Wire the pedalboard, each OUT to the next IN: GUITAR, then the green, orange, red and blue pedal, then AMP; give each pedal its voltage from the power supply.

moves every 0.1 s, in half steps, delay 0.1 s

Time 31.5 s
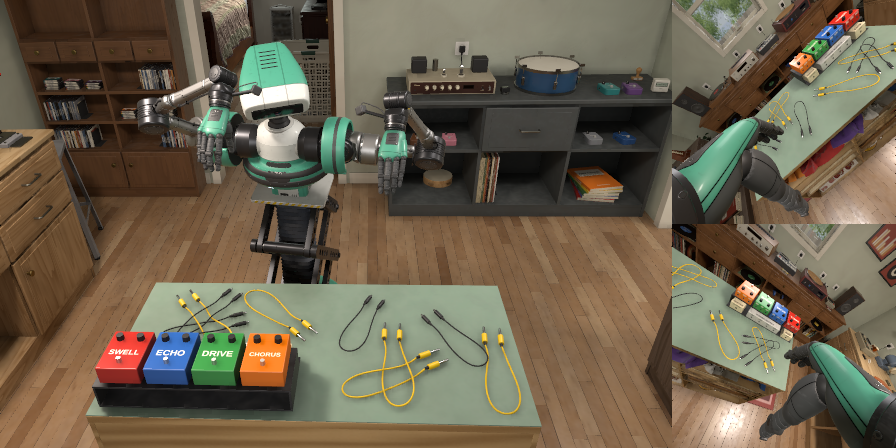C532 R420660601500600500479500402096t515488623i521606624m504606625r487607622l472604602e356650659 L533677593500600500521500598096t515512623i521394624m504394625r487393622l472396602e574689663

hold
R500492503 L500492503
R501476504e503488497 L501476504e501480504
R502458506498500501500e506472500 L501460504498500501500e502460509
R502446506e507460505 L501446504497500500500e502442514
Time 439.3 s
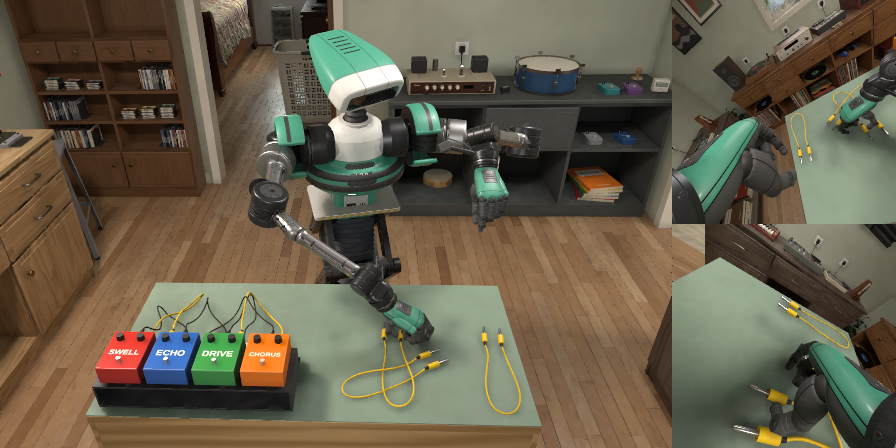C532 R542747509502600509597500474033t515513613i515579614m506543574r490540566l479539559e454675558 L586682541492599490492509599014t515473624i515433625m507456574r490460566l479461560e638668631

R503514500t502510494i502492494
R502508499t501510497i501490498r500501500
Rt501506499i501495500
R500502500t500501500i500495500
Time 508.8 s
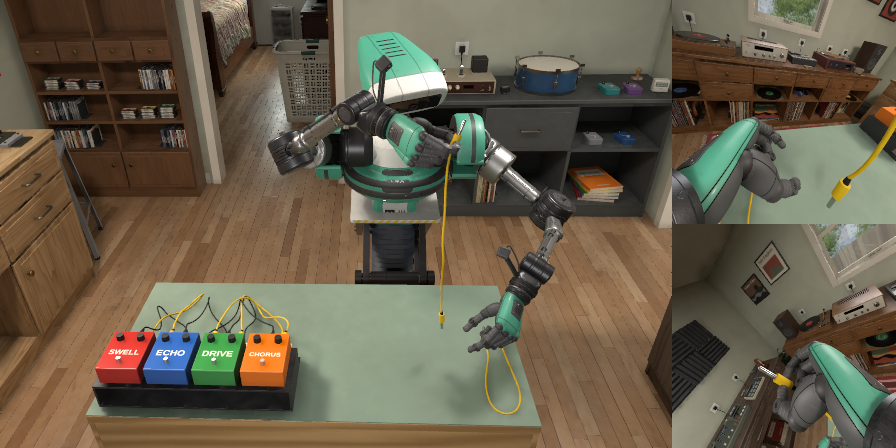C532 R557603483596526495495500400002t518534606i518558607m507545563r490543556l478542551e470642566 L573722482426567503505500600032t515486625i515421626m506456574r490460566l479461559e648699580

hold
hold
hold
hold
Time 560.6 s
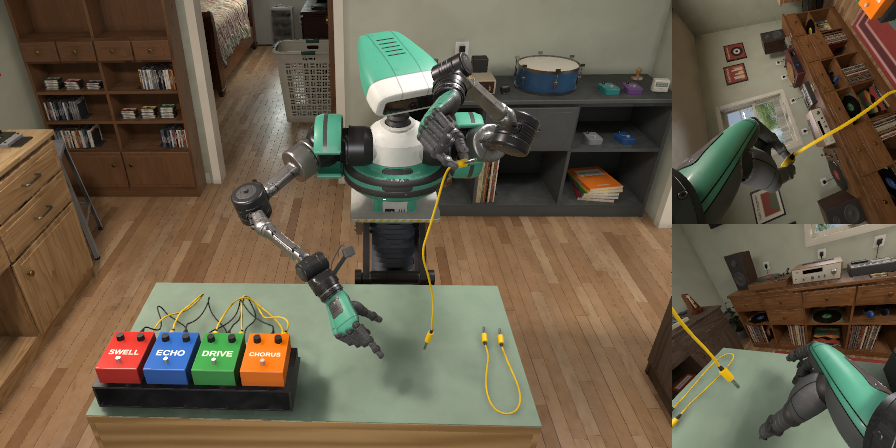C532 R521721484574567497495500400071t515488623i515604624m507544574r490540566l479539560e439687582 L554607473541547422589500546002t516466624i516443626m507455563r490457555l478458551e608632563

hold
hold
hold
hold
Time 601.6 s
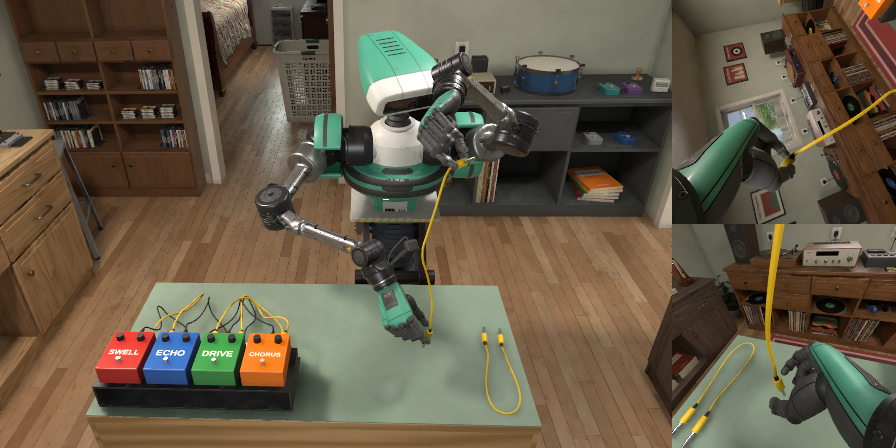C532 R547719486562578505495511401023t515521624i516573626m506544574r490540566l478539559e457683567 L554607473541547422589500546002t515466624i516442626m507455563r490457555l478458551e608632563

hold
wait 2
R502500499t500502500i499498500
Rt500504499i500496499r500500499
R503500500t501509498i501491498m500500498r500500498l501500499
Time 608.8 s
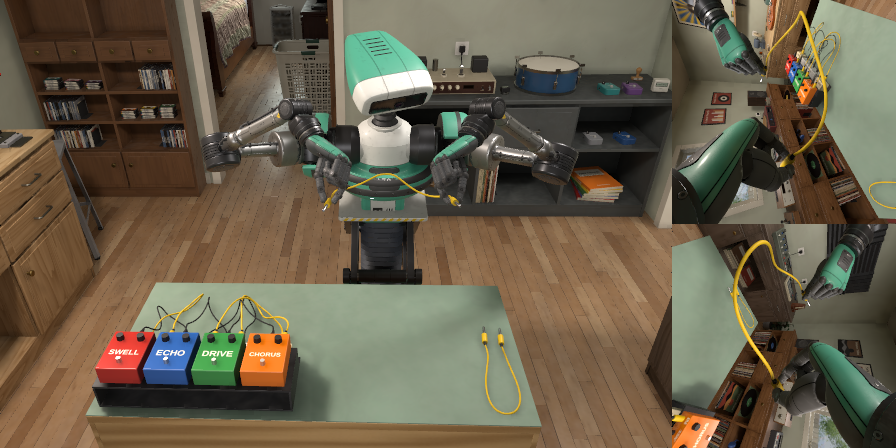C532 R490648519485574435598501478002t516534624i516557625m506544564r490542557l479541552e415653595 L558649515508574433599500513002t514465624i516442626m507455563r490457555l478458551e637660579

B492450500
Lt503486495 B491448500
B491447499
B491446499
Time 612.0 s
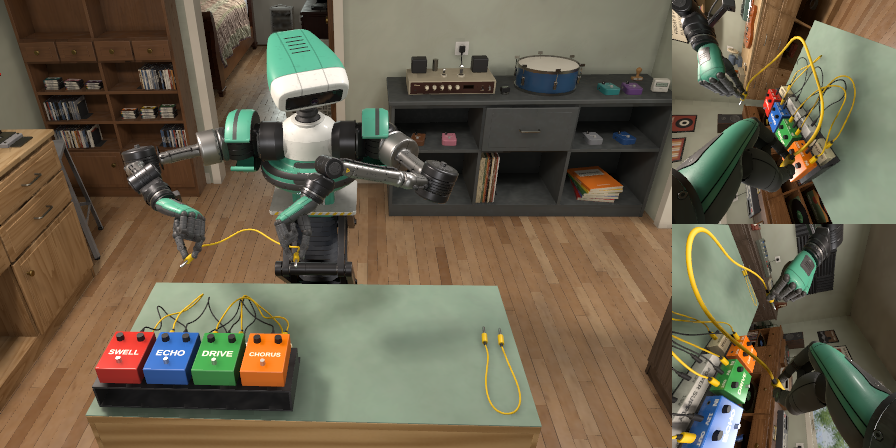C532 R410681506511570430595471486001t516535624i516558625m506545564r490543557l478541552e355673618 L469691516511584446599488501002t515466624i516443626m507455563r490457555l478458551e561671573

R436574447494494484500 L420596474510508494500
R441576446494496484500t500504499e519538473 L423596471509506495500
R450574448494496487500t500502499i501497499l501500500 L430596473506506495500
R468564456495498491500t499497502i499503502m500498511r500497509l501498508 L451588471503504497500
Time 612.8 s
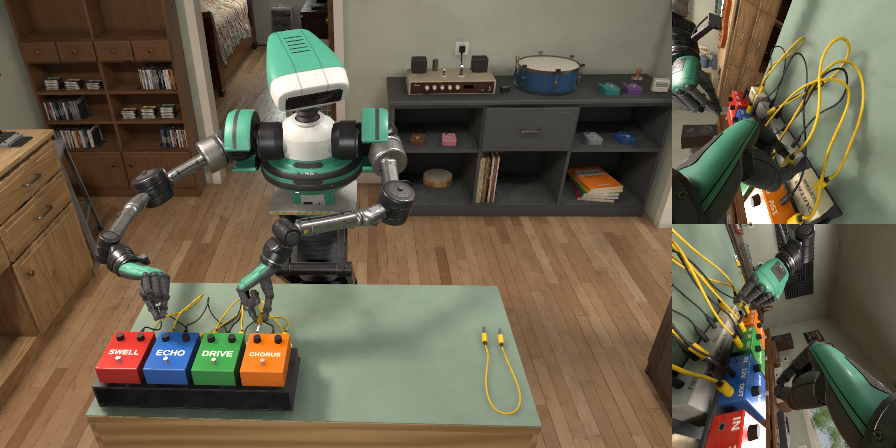C532 R396706489524564427590457492000t515539625i516553626m506543574r490540566l479539559e364685607 L450724504513587453598482495002t515466624i516443626m507455563r490457555l478458551e537682569

Rt501511496i502488496m500500497r500501498l500500498
R500498500t502515494i503484494r500500497l501500497 L500498500
Ri503484494m500500497r500500497
Rm500500497r500500497l501501497
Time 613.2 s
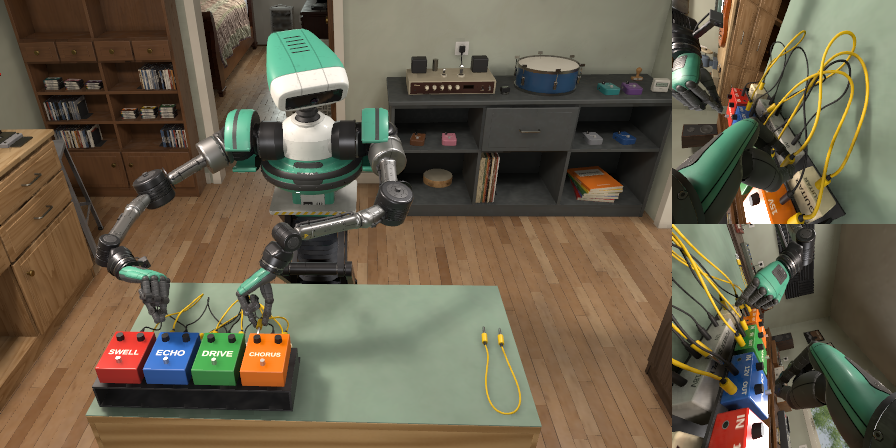C532 R396706489524564427590457492000t516542624i522550625m506543571r490540563l479539557e365686606 L450724502513587452598483495002t515466624i516443626m507455563r490457555l478458551e535683569

Rt500513496i497488495m500500497r500500497
Rt501504500i493500500m500500497l500500498 L500500497
Rt503499501i495504501m500500499r500501500l499500500 L502500493500502500500
Rt506499501i498504501m500500503r500501502l500500502 L504500492
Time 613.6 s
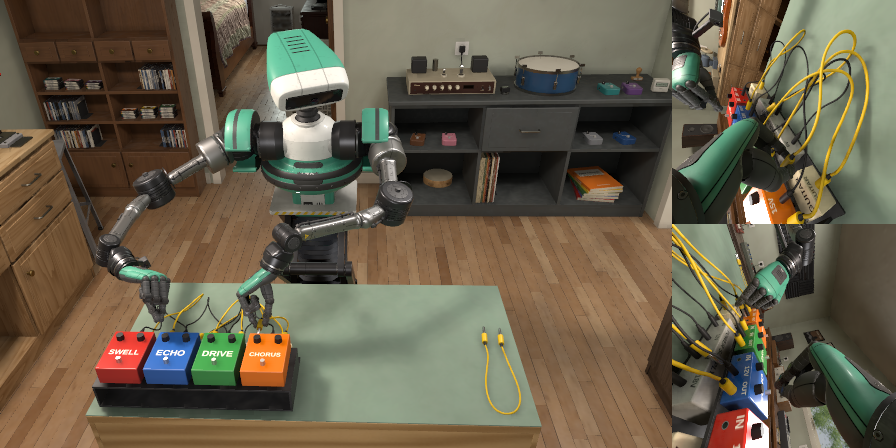C532 R396706488524564427590457492000t508544623i518547624m506543568r490540560l479540555e365686606 L450725502513587452598483494002t515466624i516443626m507455563r490457555l478458551e535683569

Ri499503501m500500504r500500504l500500503 L504498492500502500500
Rm500500504l501499503 L504498492500502500500
Rm500500503r500500503l500499503 L504498492500502500500
Rt507506499i501495498m500500501r500500501l500500501 L504498492
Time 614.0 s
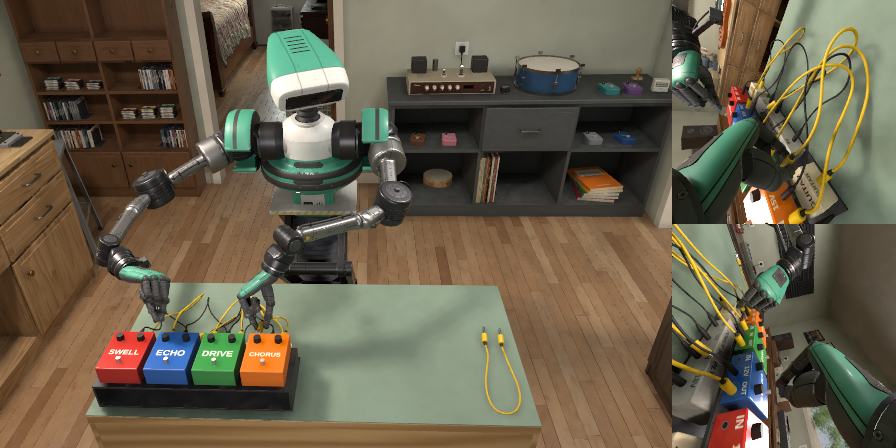C532 R396706488524564427590457492000t508543624i517549625m506543573r490540565l479539558e364686606 L451725500512587452598483492002t515466624i516443626m507455563r490457555l478458551e534682569

Rt507508498i501493497m500500499r500500499l500500499 L502498490
Rt508513496i502489495m500500497r500500497l501500497 L499498490
Rt508514495i502488495m500500497r500500497l501501497 L498498491
Rm500500497r500500497
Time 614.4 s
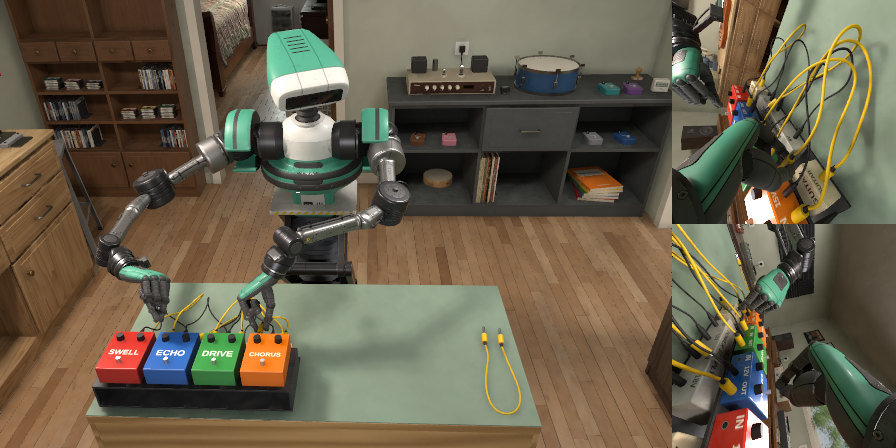C532 R396706488524564427590457492000t508546623i518547624m506543571r490540563l479539557e364686606 L451724498512587452598483492002t515466624i516443626m507455563r490457555l478458551e533682569

Rm500500497r500500497l500501498
Rt507509497i499492496m500500497l500500498
Rm500500497r500500497l500500498 L503500500
Ri500492496m500500497l500501498
Rt508510497i501491496m500500497r500501498l500501498 L500500500
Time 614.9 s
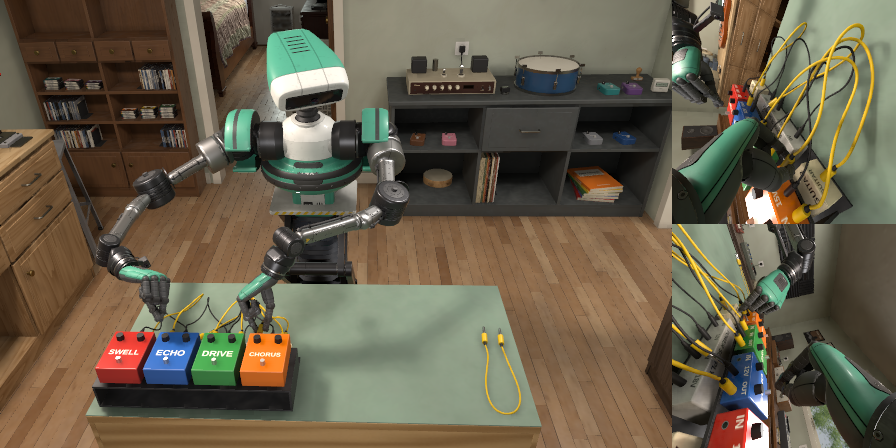C532 R396706488524564427590457492000t508548622i518545623m506544567r490540559l479540554e364686606 L451724497512587452598483492002t515466624i516443626m507455563r490457555l478458551e533682569

Rm500500497 Li503516494
Rm500501498r500501499l500501499 L500500497t502478492i504522491
Rm500501498r499501499 L499500493497500500500t502477491i504523490
Rt509509497i502492497r499501499 L498500486
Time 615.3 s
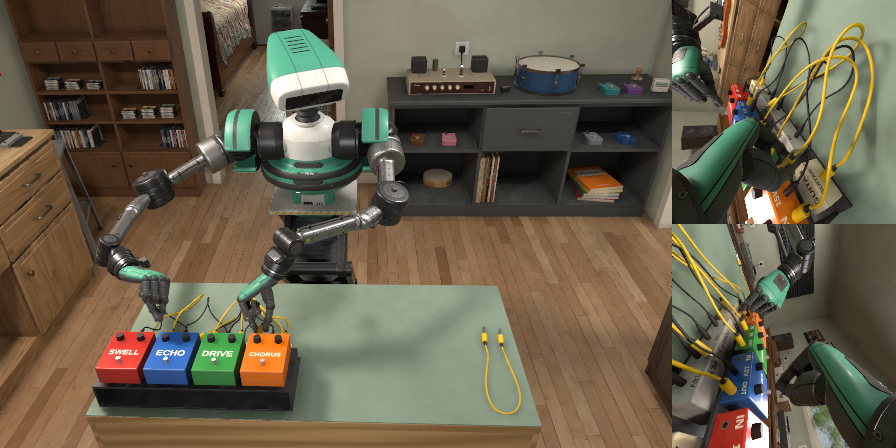C532 R396706488524564427590457492000t507547622i518545623m506544564r490541557l478541552e364686606 L451725497512587452598483492002t515466624i516443626m507455563r490457555l478458551e533682569

Rr500501499 L497498481
Rt508496502i499505502m500499500r500501500 L497498479
Rt506495502m500499505r500499504l501498503 L498498476
Rm500499507r500498506l501498505 L499500474
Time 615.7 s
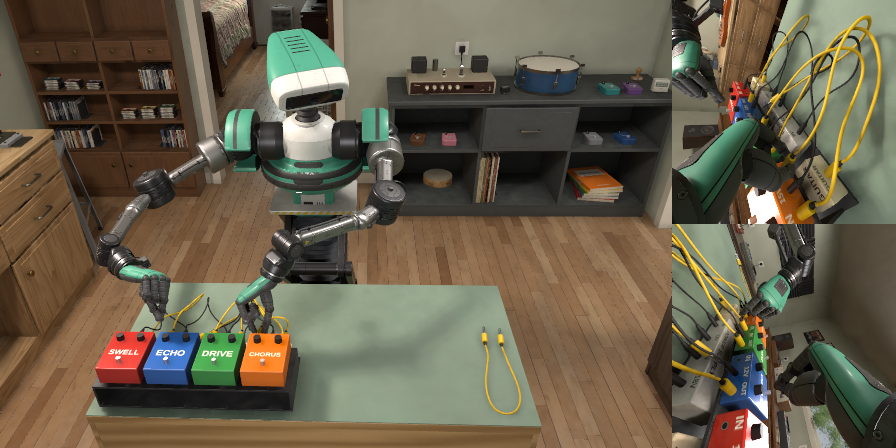C532 R396706489524564427590457492000t509547622i520545624m506545563r490542556l478542551e365686606 L450724494512587451598483493001t516465624i518443626m506455563r490457555l478458551e529682569

Rt508510497i501491496m500499507r500499506l501498505 L501500470
Rt508512496i501490496m500500501r500501500l500500501 L502500472
R499504496m500500497r500500497l500500498 L502502480
Rt507496502i499506502m500500497r500500497
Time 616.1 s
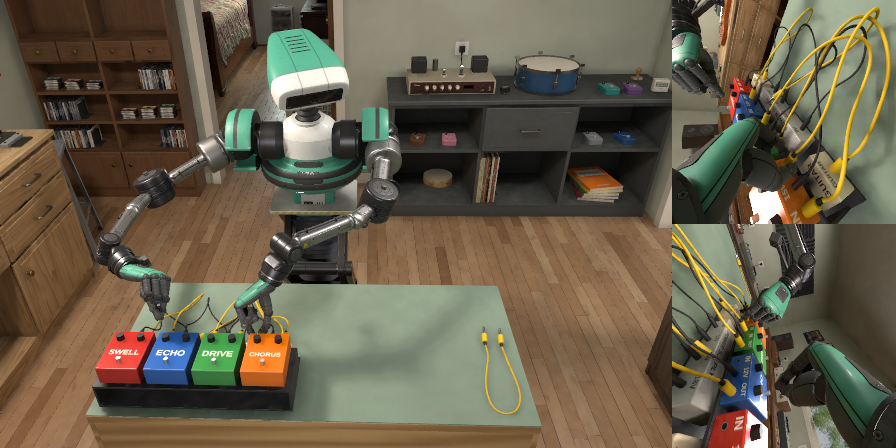C532 R396706489524564427590457492000t508547622i518545624m506544570r490541561l479540556e364686606 L450724490512587452598483492001t519465624i519443626m506455563r490457555l478458551e525680569

Ri499506502m500499500r500500501l501500500
Rm500500503r500500503l500500503
Rm500500504r500499504l500499504
Rm500500504r500499504
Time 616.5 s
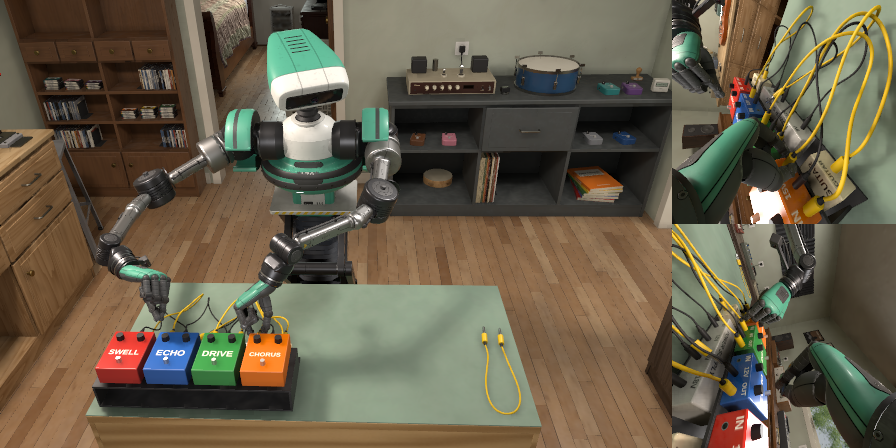C532 R396706489524564427590457492000t508545623i518547624m506543569r490541561l479540556e364686606 L450724490512587452598483492001t519465624i519443626m506455563r490457555l478458551e525681569

Rm500500503l500500502
hold
Rm500500501r500500501
Rm500500501
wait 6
Lt497478491i502524489
hold
hold
hold
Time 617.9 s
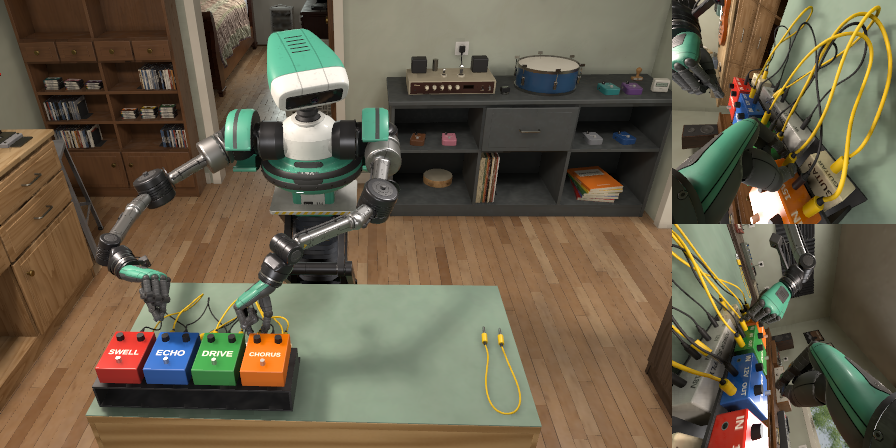C532 R396706489524564427590457492000t508545623i518547624m506543574r490540566l478539559e364686606 L450724490512587452598482492001t518466624i516443626m507455563r490457555l478458551e525681569

hold
hold
hold
hold
hold
hold
Lt497478491
hold
hold
hold
hold
hold
Lt496478491
hold
hold
hold
hold
hold
hold
hold
hold
Lt495478491
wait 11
Lt494478491i504524489
hold
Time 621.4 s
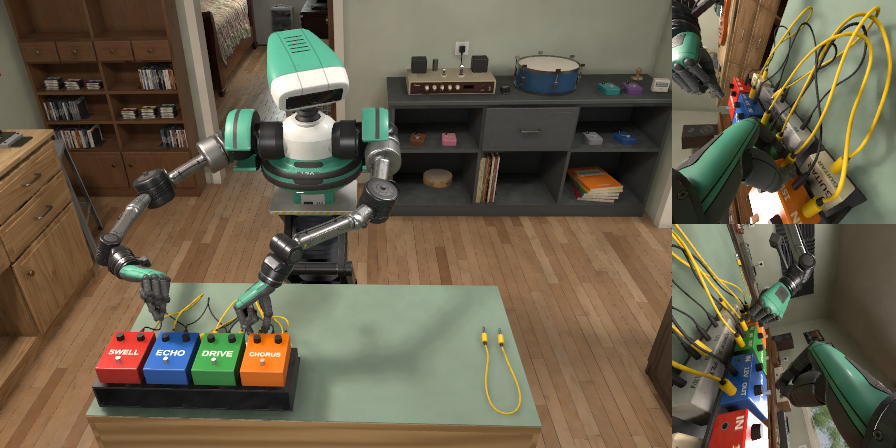C532 R396706489524564427590457492000t508545623i518547624m506543574r490540566l478539559e364686606 L450724490512587452598483492001t517466624i517443626m507455563r490457555l478458551e525681569

hold
hold
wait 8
Lt496478492
hold
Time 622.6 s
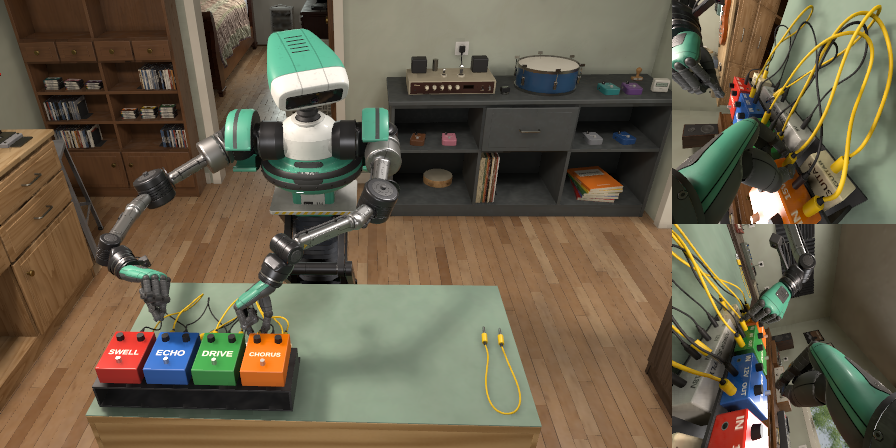C532 R396706489524564427590457492000t508545623i518547624m506543574r490540566l478539559e364686606 L450724490512587451598483493001t516466624i519443626m506455563r490457555l478458551e525681569

hold
hold
hold
hold
hold
hold
Lt497478491i501523490
hold
hold
hold
hold
hold
Lt498478491i501523489
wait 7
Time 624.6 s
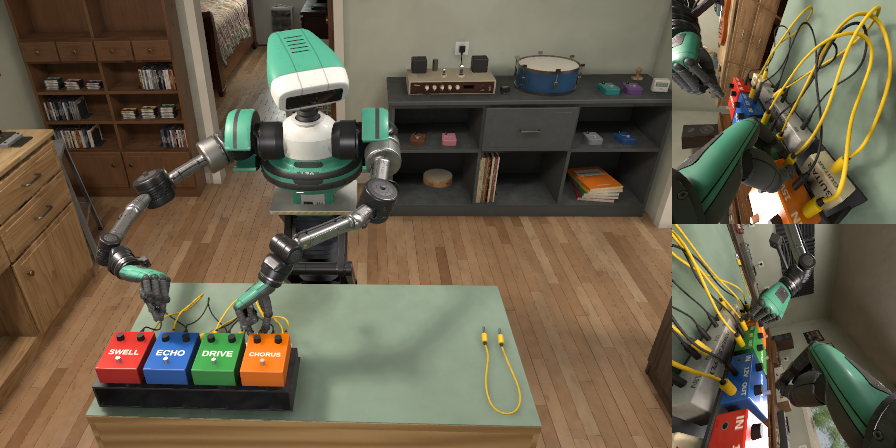C532 R396706489524564427590457492000t508545623i518547624m506543574r490540566l478539559e364686606 L450725490512587452598482492002t515466624i516444626m507455563r490457555l478458551e525681569

hold
hold
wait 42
L502498490t499480493i503520492
L502498493t499485496i502514495
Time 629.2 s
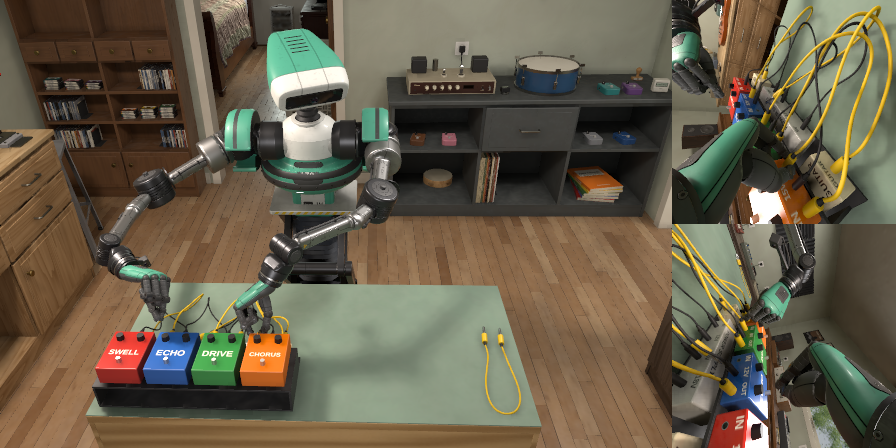C532 R396706489524564427590457492000t508545623i518547624m506543574r490540566l478539559e364686606 L450725490512587452598483492002t515466624i516444626m507455563r490457555l478458551e525681569

L503500497t499495499i498506498
L504502502t498500500i495501499
L504500502t500501500i499500500
Lt500499499i499502499
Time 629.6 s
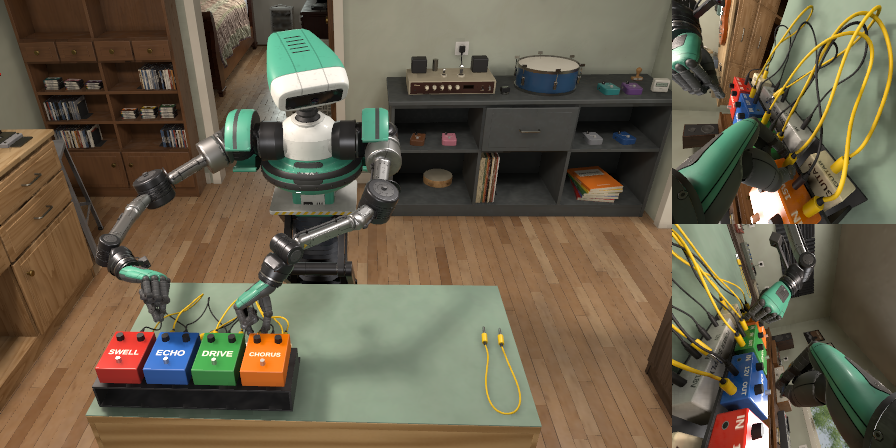C532 R396706489524564427590457492000t508545623i518547624m506543574r490540566l478539559e364686606 L450724490512587451598483493003t515467624i517442626m506455563r490457555l478458551e526681569

Lt500500499i499502499
Lt500503500i499498499
L501498502t500508500i499492499m500501504r500501504l501502502
Li499491499l500501503
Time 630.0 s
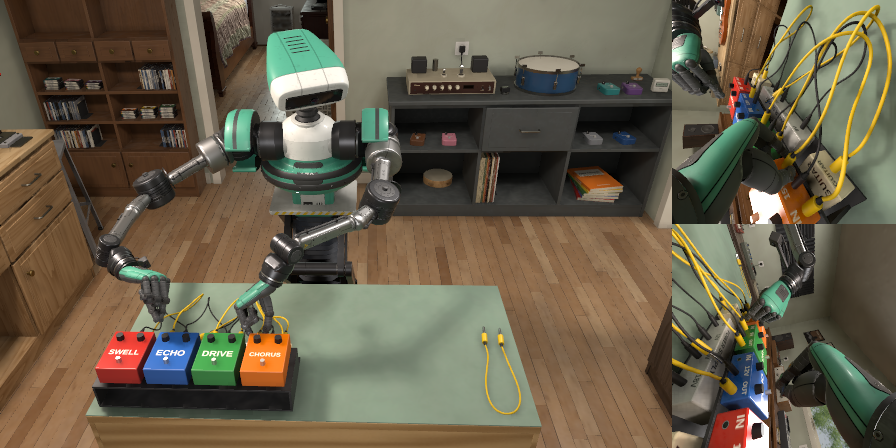C532 R396707488524564427590457492000t508545623i518547624m506543574r490540566l478539559e364686606 L450724490512586451598483493009t515471624i515439625m507456564r490458556l478459551e526681569

Lt500502500i499494499m500502505r500502507l500502506
L501496502i500499500m500500506r500501504l500501504
Rt507497502i499505502 L502482509e513488497
R501500502 L501462517m500499504r500500502l501500502e522482495
